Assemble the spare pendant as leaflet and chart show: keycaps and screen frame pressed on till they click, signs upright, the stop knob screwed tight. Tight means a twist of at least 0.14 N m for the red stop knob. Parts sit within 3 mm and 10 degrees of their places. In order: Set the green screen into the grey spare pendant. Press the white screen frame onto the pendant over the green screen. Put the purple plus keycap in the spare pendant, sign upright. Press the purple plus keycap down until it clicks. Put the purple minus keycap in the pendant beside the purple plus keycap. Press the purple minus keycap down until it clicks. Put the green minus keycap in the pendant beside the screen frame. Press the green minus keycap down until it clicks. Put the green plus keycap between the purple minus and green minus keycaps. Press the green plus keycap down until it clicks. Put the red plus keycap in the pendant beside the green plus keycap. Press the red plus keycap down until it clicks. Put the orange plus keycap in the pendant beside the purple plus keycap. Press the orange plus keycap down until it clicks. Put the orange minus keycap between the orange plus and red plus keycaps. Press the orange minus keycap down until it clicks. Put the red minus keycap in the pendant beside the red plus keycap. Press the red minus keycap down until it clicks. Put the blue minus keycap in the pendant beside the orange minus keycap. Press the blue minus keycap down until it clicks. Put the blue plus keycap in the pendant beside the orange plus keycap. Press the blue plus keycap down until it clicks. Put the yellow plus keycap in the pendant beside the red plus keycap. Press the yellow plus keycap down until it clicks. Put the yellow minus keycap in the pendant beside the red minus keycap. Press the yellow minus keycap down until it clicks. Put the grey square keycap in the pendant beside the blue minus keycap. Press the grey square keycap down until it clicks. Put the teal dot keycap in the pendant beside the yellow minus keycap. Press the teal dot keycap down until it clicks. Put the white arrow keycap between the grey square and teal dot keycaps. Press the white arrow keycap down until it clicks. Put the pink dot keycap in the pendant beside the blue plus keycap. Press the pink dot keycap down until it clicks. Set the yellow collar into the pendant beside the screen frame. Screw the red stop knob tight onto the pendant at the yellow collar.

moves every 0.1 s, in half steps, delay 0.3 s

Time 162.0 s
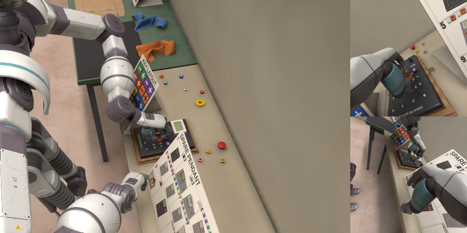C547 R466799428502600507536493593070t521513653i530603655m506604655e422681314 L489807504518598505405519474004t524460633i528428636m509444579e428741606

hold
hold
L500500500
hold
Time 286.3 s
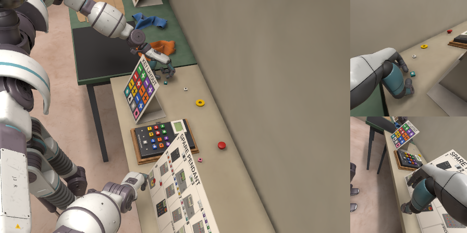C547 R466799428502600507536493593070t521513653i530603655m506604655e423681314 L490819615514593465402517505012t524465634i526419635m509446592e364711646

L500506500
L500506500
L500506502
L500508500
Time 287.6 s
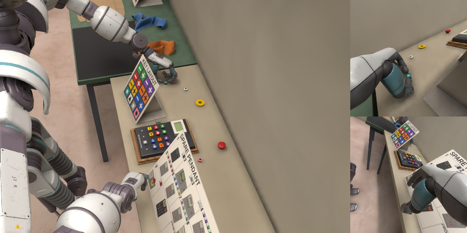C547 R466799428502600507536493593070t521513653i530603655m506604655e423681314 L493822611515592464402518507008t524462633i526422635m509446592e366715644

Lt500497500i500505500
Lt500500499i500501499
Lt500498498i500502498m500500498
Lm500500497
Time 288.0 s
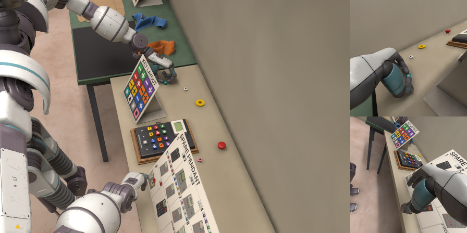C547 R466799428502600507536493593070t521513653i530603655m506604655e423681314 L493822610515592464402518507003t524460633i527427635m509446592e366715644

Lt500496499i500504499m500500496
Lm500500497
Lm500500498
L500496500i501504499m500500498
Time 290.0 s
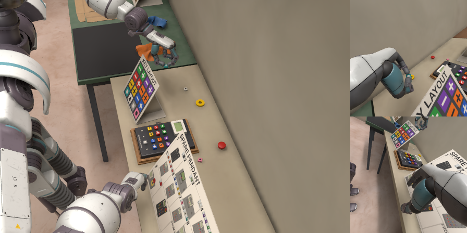C547 R466799428502600507536493593070t521513653i530603655m506604655e423681315 L495766577517593466404523515003t524460634i527428636m509444579e364690651

L474502372499486498500e545562485
L469526377499480498500e550580475
L463546385497478497500e546598466
L455570400496476501500e537610458
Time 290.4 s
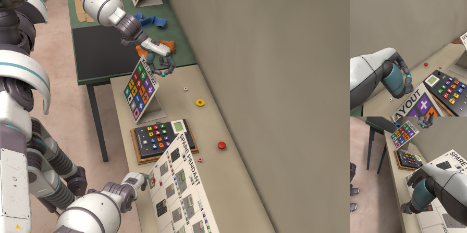C547 R466799428502600507536493593070t521513653i530603655m506604655e423681314 L491762551520592467403524508003t524460634i527428636m509444579e371699648

L449590415497474503500e526616453
L450602436499474504500e509612449
L447614449499476504500e490606448
L447620464497476505500e479594451
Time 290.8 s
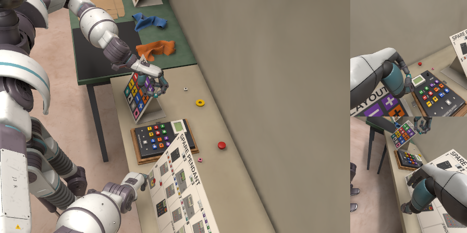C547 R466799428502600507536493593070t521513653i530603655m506604655e422681314 L483775530526591469403524491003t524460634i527428636m509444579e379720641

L449616473497478505500e472580454
L459604483499484506500t502490496i502508496e472562462
L469582490499488504500t502489495i502509495e479544470
L483554496t502492497i501506497
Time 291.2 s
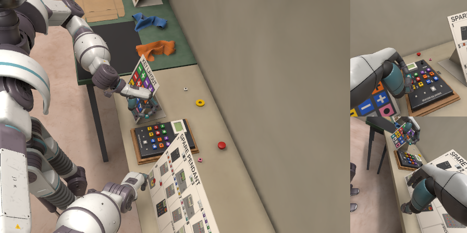C547 R466799428502600507536493593070t521513653i530603655m506604655e423681314 L472798522528592471406520474003t524460634i527428636m509444579e375740631

L494528499t501493497
L500510500502498500500t501494498i500504498
hold
hold
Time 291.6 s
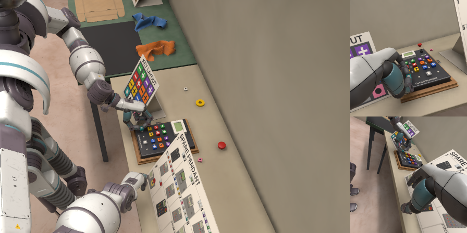C547 R466799428502600507536493593070t521513653i530603655m506604655e423681314 L468809521528592472407519469003t524460634i527428636m509444579e372746627

hold
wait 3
L494500499500492500500
L492502498500486500500
L495504497500488500500i501505497
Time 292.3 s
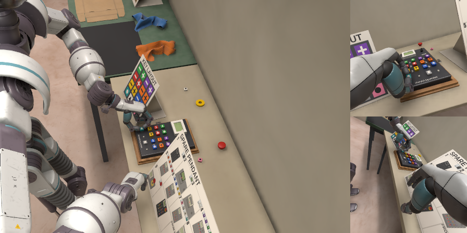C547 R466799428502600507536493593070t521513653i530603655m506604655e422681314 L468810521528592473407518468003t524460634i527428636m509444579e372747626

L502506500
L505506503
L505508503
L504506501
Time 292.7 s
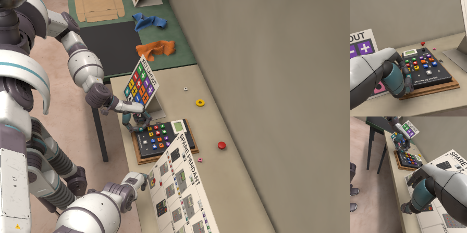C547 R466799428502600507536493593070t521513653i530603655m506604655e422681314 L468811520530592474410518461003t524460634i527428636m509444579e371750624

L502506500
hold
L502504500
hold
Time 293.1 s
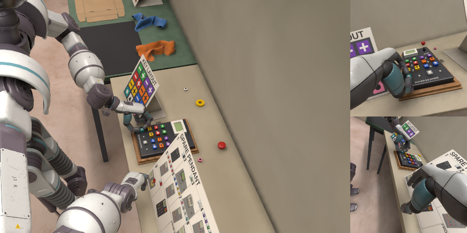C547 R466799428502600507536493593070t521513653i530603655m506604655e422681314 L468812521530592475410518462003t524460634i527428635m509444579e371750624

Lt502494497i501505498
Lt502492497i501506498
Lt501491496i501507497
Lt501490495i501508496
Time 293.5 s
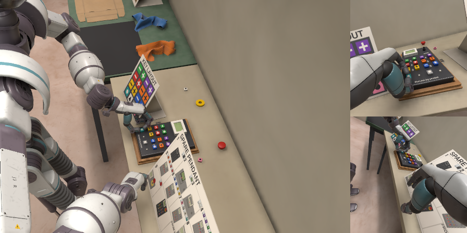C547 R466799428502600507536493593070t521513653i530603655m506604655e422681314 L469812521530592475410518462003t524460634i527428635m509444579e371750624

Lt502489495i502509495
L500502500t501491496i501507496
Lt500497499i500502499
L500504500t500501500i500499500
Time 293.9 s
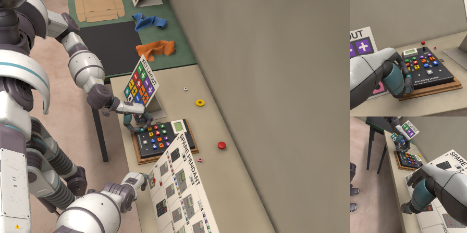C547 R466799428502600507536493593070t521513653i530603655m506604655e422681314 L469812521530592475410518462003t524460634i527428636m509444579e371750624

L500502500i500499500
L500498500t500502500i500499500
L500494500t500502500i500498500
L500490500t500504500i499496500
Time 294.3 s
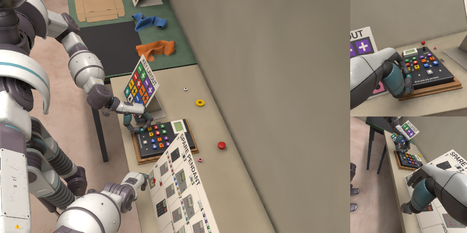C547 R466799428502600507536493593070t521513653i530603655m506604655e422681314 L469813521530592475410519462004t524461634i527428635m509444579e371750624

L502484500502500500500t500505500i499493500m500501506
L504480501507500504500t500502500m500502509e518496501
L510486501517500506500m500502509e535504490
L515496500525500508500t500498500m500500508e547516479
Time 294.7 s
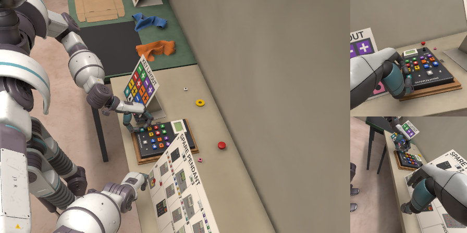C547 R466799428502600507536493593070t521513653i530603655m506604655e423681314 L469811521529592475410518462010t524465634i526423636m509445580e371750624

L517502498530500512500e553524470
L518500501532500512500m500499504e558524467
L518498501530500512500
L512504501524500510500
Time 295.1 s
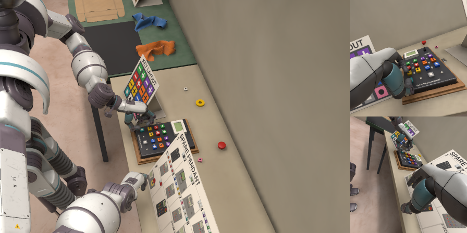C547 R466799428502600507536493593070t521513653i530603655m506604655e422681314 L470809522525596487409519464011t524464634i526420636m509446590e377751622

L510506501515500506500
L504514499
L500518500
L500520502
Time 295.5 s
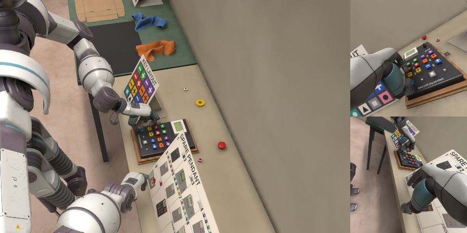C547 R466799428502600507536493593070t521513653i530603655m506604655e422681314 L473810523518598505407519467010t524464634i526420636m509446593e387755616

hold
L501516502t501502502
Lt501503503
Lt501504504
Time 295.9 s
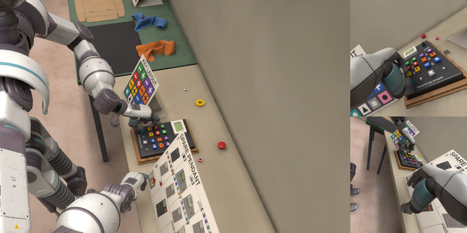C547 R465799428502600507536493593070t521513653i530603655m506604655e422681314 L473811522517598506407518468008t524462631i526420636m509446593e388756615

L503510503
L503498503t501505505
L503486503t501506505i500499500e505494503
L501478502t501506504e507490506
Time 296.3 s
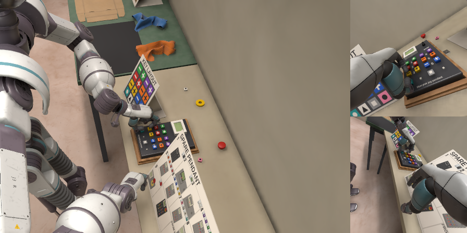C547 R465799428502600507536493593070t521513653i530603655m506604655e423681314 L473811522517598506407518468008t524462631i526420636m509446593e388756615

L503468503500504498500t501503501
L512442509500516502500t500499498
L524414518497528503500t499497498e515434553
L538398528497538505500t499498498e517406570
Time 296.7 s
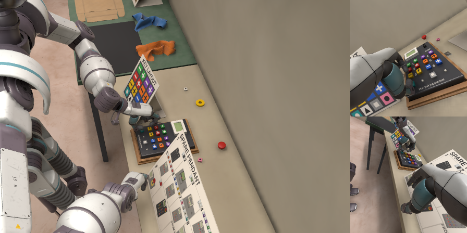C547 R466799428502600507536493593070t521513653i530603655m506604655e422681314 L474807523517598506407518468015t525468636i526419636m509446593e389754616

L543398534496544507500e514390576
L550398537496550509500e508378574
L549404541496552509500e501376568
L556410549496554509500
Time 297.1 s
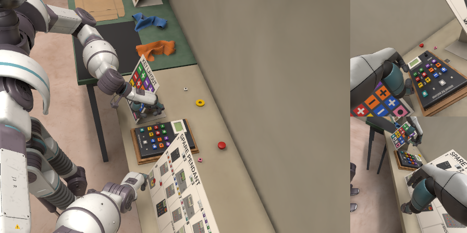C547 R466799428503600507536493593070t521513653i530603655m506604655e422681314 L480788527515599501402515492012t524465634i526419636m509446593e393738628

L556420555496556509500
L562438565496556507500
L562458573497554503500
L561488579498548501500e499438518
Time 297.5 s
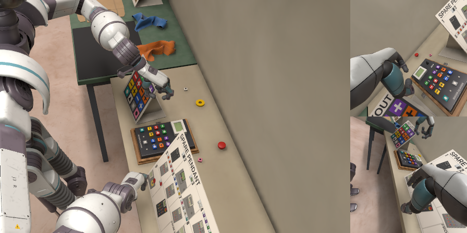C547 R466799428502600507536493593070t521513653i530603655m506604655e422681314 L490771536508600497405509529012t524465633i526419636m509446593e393714640

L557510584498544500500e505454512
L554532588499540498500e507478504
L549552591497538497500
L545568592497536495500
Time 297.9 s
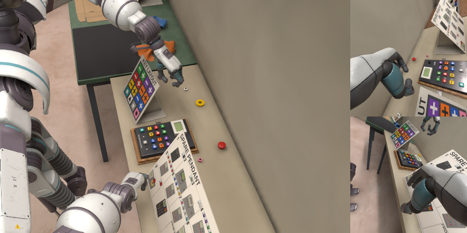C547 R466799428502600507536493593070t521513653i530603655m506604655e422681314 L502767552505600495421507561012t524465633i526419636m509446593e393701644

L539580590497534495500
L534584585497534495500
L531588582497534495500
L528590579497534495500
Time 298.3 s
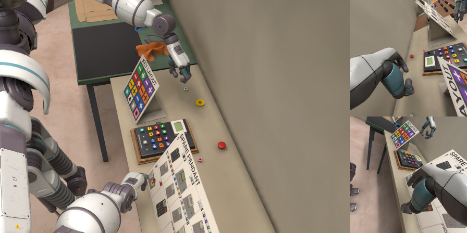C547 R466799428502600507536493593070t521513653i530603655m506604655e423681314 L512779570506599491439510579012t524465633i526419636m509446593e395704643

L525592581497534497500
L524592578497536497500e561552454
L523594574497536497500e574548444
L517586562496532499500e577542441
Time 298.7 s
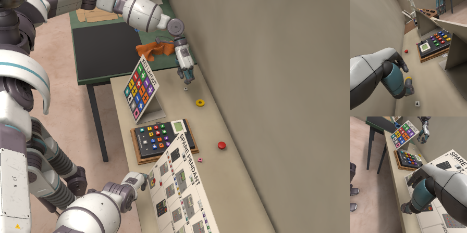C547 R466799428502600507536493593070t521513653i530603655m506604655e423681314 L517797587506599486461515591012t524465633i526419636m509446593e402717636

L513572547498526500500e570534443
L507552529502518500500
L504528516
L500512506
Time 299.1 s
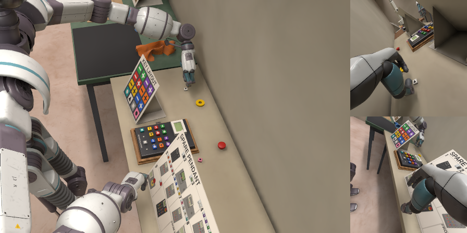C547 R466799428502600507536493593070t521513653i530603655m506604655e423681314 L521815600504598480482520596012t524465633i526419636m509446593e417726625

hold
hold
L502502500
hold
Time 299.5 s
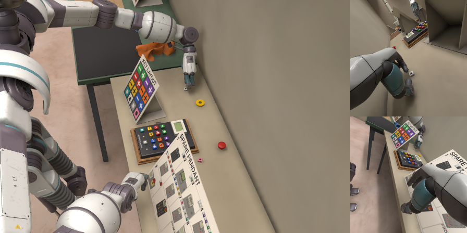C547 R466799428502600507536493593070t521513653i530603655m506604655e422681314 L521819602503598481486519597012t524465633i526419636m509446593e420728621

hold
hold
hold
hold
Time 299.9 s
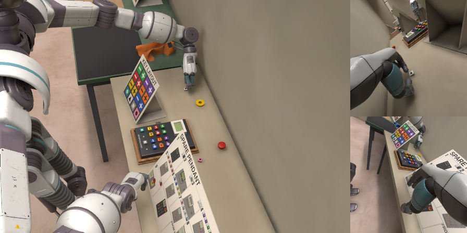C547 R466799428502600507536493593070t521513653i530603655m506604655e422681314 L522819602503598482486518597012t524465633i526419636m509446593e421728621

hold
hold
hold
L500502500
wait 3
L492502483
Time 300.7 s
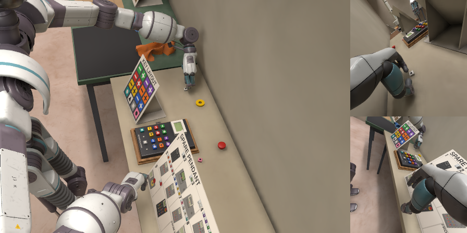C547 R466799428502600507536493593070t521513653i530603655m506604655e422681314 L521819602503598482486518597012t524465633i526419636m509446593e421728621

L483506469498498501500
L484510473
L494510490
L500508500
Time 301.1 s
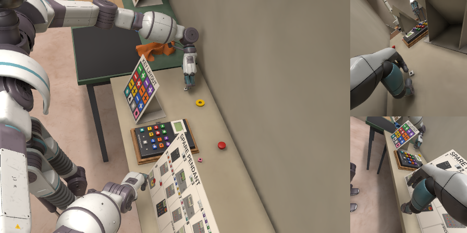C547 R466799428502600507536493593070t521513653i530603655m506604655e422681314 L521820600503598482485518597012t524465633i526419636m509446593e419728622

L502510500
L500510500
L500506498
L500504498
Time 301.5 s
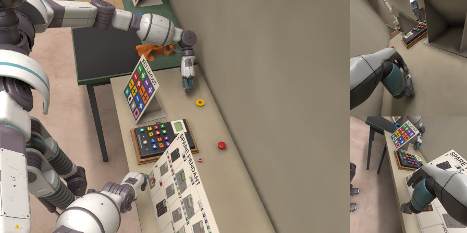C547 R466799428502600507536493593070t521513653i530603655m506604655e422681314 L519821598503598481485519597012t524465633i526419636m509446593e418729622

hold
hold
hold
L500500500t500498501i500504500
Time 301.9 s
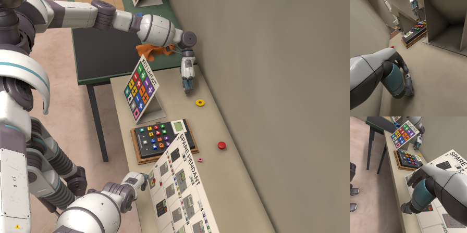C547 R466799428502600507536493593070t521513653i530603655m506604655e422681314 L519822598503598481485519597012t524465633i526419636m509446593e418730621

Lt500496501i500506500
L500498500t500496500
Lt500497500i501506500
Lt500498500i501506500
L500500500t500498500i501506500
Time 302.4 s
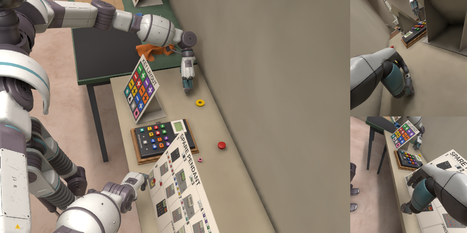C547 R466799428502600507536493593070t521513653i530603655m506604655e422681314 L519822598502598481485519597007t524462634i526424636m509446593e418730621

Lt500501499i500501499
Lt501497498i501503497m500500498
Lt501493497i501506496m500501496
Lt501491496i501508496
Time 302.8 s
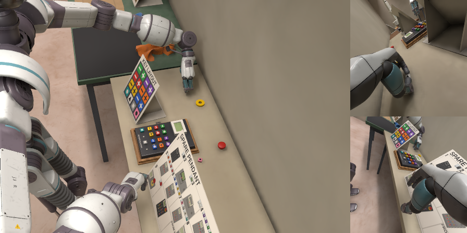C547 R466799428502600507536493593070t521513653i530603655m506604655e422681314 L519822598503598481485519597004t524461634i527428636m509446593e418730621

Li501508496m500500496
Lt502490496i502510496m500500496
Lm500500496
L500494500m500500496
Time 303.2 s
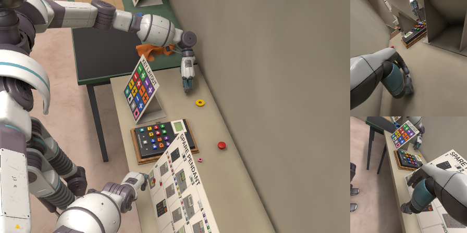C547 R466799428502600507536493593070t521513653i530603655m506604655e422681314 L519822598503598481485519597003t524461633i527428635m509446589e418730621

L500488500m500500496
L500480500
L497470495500496500500t501489495m500500496
L495440480498488500500e464468538
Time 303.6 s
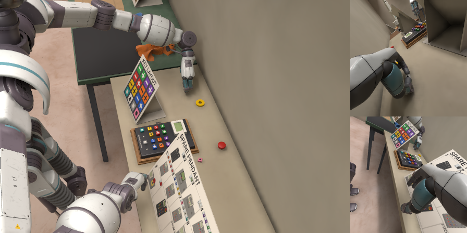C547 R466799428502600507536493593070t521513653i530603655m506604655e422681314 L519821598503598481485519597003t524461633i527429636m509446583e418729622

L490408465496480501500e443456554
L487388451494474500500m500498499e430450559
L480390439494468500500e426452556
L480388431492464500500e425450551
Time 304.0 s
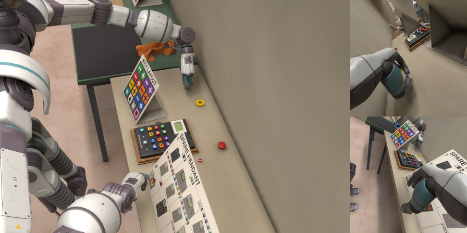C547 R466799428502600507536493593070t521513653i530603655m506604655e422681314 L519812595504598481479520596003t524461633i527429636m509446580e414726626

L479388427492462500500e431446545
L475398419494460500500e439446538
L474406415494460499500e449444532
L475422417496462499500
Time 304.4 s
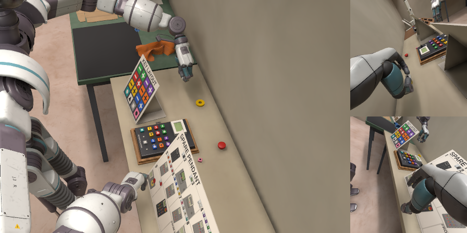C547 R466799428502600507536493593070t521513653i530603655m506604655e422681314 L515786580509597479455523586004t524461633i527429636m509444579e397712640

L476440424496466499500
L477452428498470500500
L476464430498472501500
L476470430500472502500e494514499
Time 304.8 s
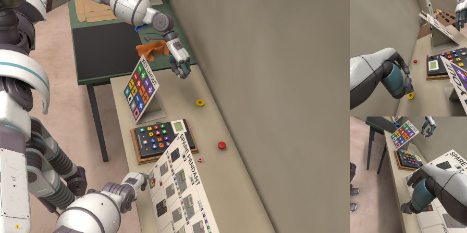C547 R466799428502600507536493593070t521513653i530603655m506604655e422681314 L510770564514597481433524571004t524461633i527429636m509444579e389702645

L476476430500472502500e494548490
L473484427501468502500e500564484
L468496422501464502500e512568476
L462504412504460501500
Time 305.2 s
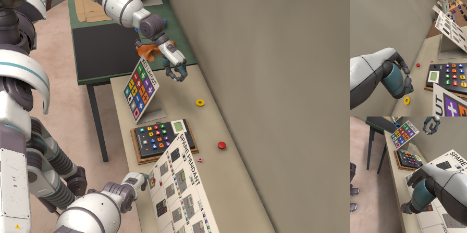C547 R466799428502600507536493593070t521513653i530603655m506604655e422681314 L505764550516597483420523556004t524461633i527429636m509444579e388704645

L454524406503456503500
L446544404505452503500
L439570413505452503500
L436586426504452501500e521624419
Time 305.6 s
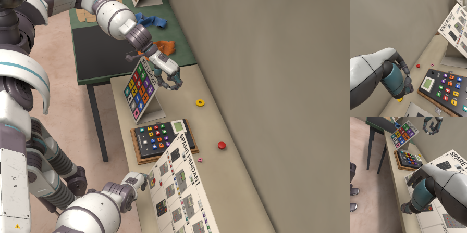C547 R466799428502600507536493593070t521513653i530603655m506604655e422681314 L499764535518598488409521536004t524461633i527429636m509444579e390714641

L432600442504456501500t503489496
L431608454506460501500
L435614465506464501500e467596428
L439614472506468500500e460580436
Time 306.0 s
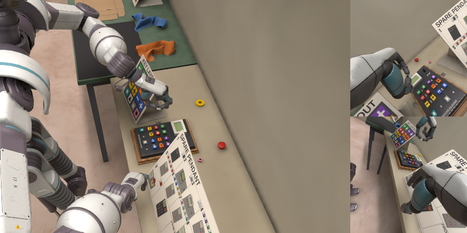C547 R466799428502600507536493593070t521513653i530603655m506604655e423681314 L485781518519598496402519500004t524461633i527429636m509444579e396744623

L451602481504476499500e461560451
L462584488504484501500e468544463
L478556497504490501500e481526479
L490530498e492512490
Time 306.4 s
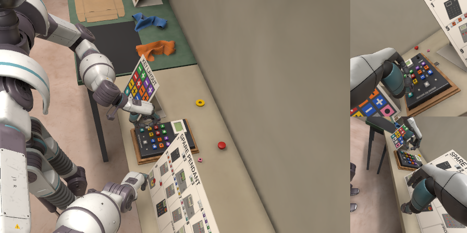C547 R466799428502600507536493593070t521513653i530603655m506604655e422681314 L474802512520598502404520479004t524461634i527429636m509444579e388760611

L496514499
hold
hold
hold
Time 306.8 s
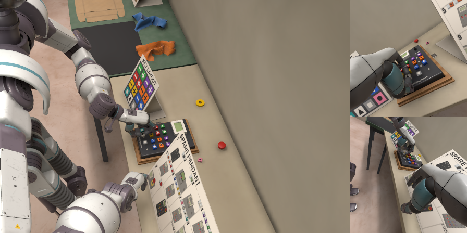C547 R466799428502600507536493593070t521513653i530603655m506604655e422681314 L471810512519598505405520475004t524461634i527429636m509444579e385764608

hold
hold
hold
L500498500
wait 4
